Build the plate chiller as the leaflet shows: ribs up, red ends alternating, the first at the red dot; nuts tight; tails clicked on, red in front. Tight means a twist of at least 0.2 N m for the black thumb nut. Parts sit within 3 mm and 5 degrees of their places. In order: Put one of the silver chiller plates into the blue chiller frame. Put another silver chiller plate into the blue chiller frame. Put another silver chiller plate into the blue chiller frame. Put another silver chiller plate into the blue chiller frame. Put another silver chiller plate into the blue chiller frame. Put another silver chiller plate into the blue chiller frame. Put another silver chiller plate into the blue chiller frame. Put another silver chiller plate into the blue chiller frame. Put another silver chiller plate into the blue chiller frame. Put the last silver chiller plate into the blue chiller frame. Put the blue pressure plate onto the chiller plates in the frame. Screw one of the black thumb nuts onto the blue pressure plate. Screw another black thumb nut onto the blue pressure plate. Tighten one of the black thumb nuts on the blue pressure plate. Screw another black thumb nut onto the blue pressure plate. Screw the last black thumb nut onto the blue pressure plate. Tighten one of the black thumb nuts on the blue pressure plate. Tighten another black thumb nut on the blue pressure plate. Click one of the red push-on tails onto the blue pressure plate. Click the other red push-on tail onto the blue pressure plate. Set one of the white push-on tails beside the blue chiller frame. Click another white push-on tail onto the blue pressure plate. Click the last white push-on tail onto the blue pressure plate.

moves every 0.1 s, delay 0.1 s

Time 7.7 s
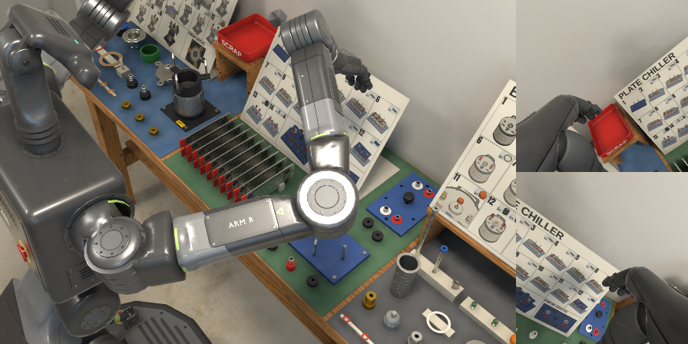C548 R539690479500600500580500561096t515488623i521606624m504606625r487607622l472604602e526670390 L478673549500600500421500439096t515512623i521394624m504394625r487393622l472396602e410684542

Ri501500500m501500500r500480501l501492504
Ri502500500m502500500r501448487l503463506
Rr502437457l507439486
Ri502500500r502456447l507444457
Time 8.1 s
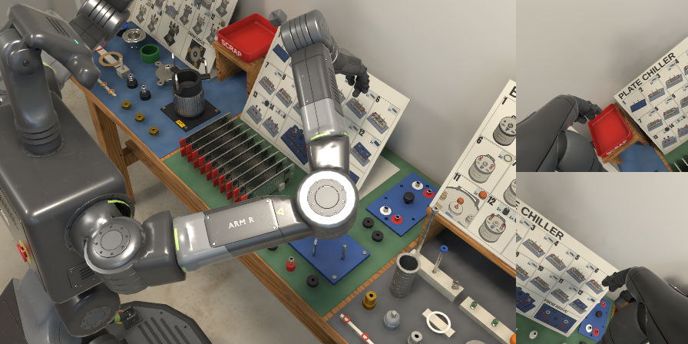C548 R539690479500600500580500561096t515488623i523605624m506606625r488556609l474567608e526670390 L478673549500600500421500439096t515512623i521394624m504394625r487393622l472396602e410684542

Rr502484459l505472452
Rr501498486l501496470
Rr500500498l500501493
Rr500500498l500500498
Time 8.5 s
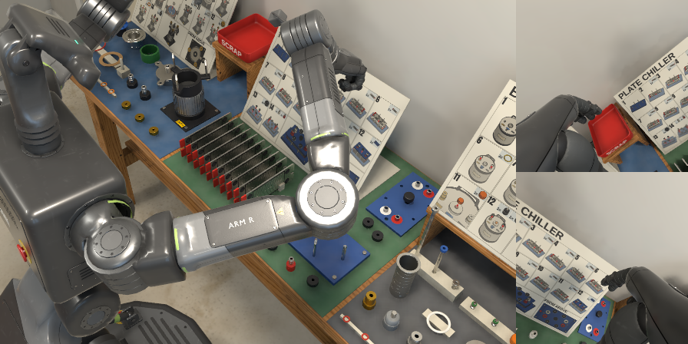C548 R539690479500600500580500561096t515488623i524605624m506606625r490540570l479539562e526670390 L478673549500600500421500439096t515512623i521394624m504394625r487393622l472396602e410684542

R498499500501500501500r500501496
R496500501502500502500
R493502502503500505500
R490504503505500508500e501503499
R487504505506500511500e501503497
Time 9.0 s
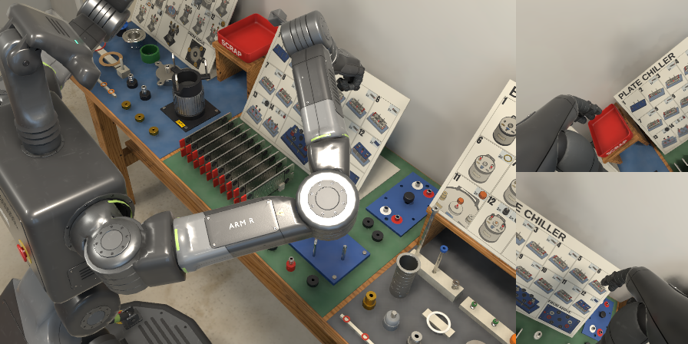C548 R537690480495600504580502561096t515488623i524605624m506606625r490540566l479539560e526672390 L478673549500600500421500439096t515512623i521394624m504394625r487393622l472396602e410684542

R483504507508500514500e502507495
R478504508510500518500e502508496
R475503508511501522500e502509495
R472498508512502525500e502509493
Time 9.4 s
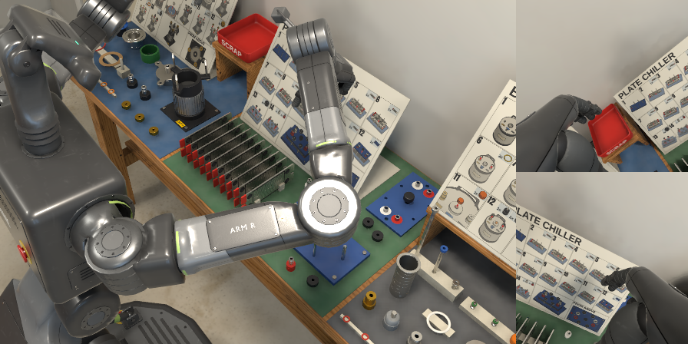C548 R529692484473595515578512561096t515488623i524605624m506606625r490540566l479539560e527674387 L478673549500600500421500439096t515512623i521394624m504394625r487393622l472396602e410684542

R470497508512504528500e503514492
R469492508513505531500e503514491
R469486506513505535500e502513489
R470479504513506539500e502514488
